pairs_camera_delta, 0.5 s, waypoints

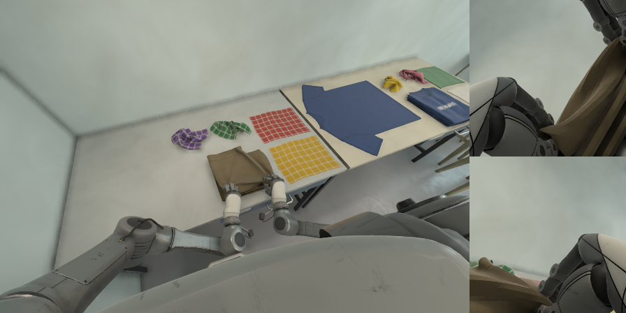R 151 113 855, -27 -25 93, 21 -96 -20, 2, tips 16 34 134, 25 52 135, 5 54 136, -11 54 132. L -22 163 818, -27 -25 93, -21 96 19, 3, tips 18 -47 132, 25 -67 135, 6 -66 136, -11 -61 131. Base. Head -17 54. Camera 1627, 0 -58 -82

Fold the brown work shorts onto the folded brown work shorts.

R: position x=+0 y=+0 z=+0 grip=+34 thumb thumb_x=-2 thumb_y=-10 thumb_z=+0 index index_x=+0 index_y=+25 index_z=+0 middle middle_x=+1 middle_y=+23 middle_z=-1 ring ring_x=+0 ring_y=+23 ring_z=+0 | L: position x=+0 y=+0 z=+0 grip=+34 thumb thumb_x=-4 thumb_y=+23 thumb_z=+2 index index_x=+0 index_y=-11 index_z=+0 middle middle_x=+0 middle_y=-11 middle_z=+0 ring ring_x=+0 ring_y=-15 ring_z=+0 | base forward=+0 left=+0 turn_left=+0.0
